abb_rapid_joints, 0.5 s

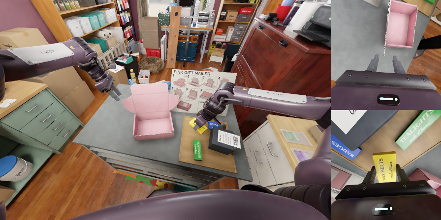R joints 93 63 -108 110 -65 -7 105, 467 -266 81, 15 9 -98, -51 86 0, 55. L joints 115 19 -139 56 -54 61 -134, 634 182 230, -10 -36 -93, -100 2 10, 40. Torso joints 787. Base. Head -9 49. Camera 135 -13 645, 65 -10 -76, -15 -99 0
T_ROB_R: MoveAbsJ [92.9,63.0,-108.5,109.7,-64.6,-7.0,104.5], vmax, fine, tool0;
T_ROB_R: g_MoveTo 55.4;
T_ROB_L: MoveAbsJ [114.5,19.2,-138.7,55.6,-53.7,61.2,-133.7], vmax, fine, tool0;
T_ROB_L: g_MoveTo 40.1;
Set_torso [787.4];
Set_base [0.0,0.0,0.0];
Set_head [-8.5,48.7];

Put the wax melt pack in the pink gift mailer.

T_ROB_R: MoveAbsJ [98.1,63.6,-107.8,111.9,-69.5,-4.1,106.9], vmax, fine, tool0;
T_ROB_R: g_MoveTo 49.4;
T_ROB_L: MoveAbsJ [113.7,19.2,-137.1,54.5,-56.4,60.5,-135.9], vmax, fine, tool0;
Set_base [-0.1,0.1,0.0];
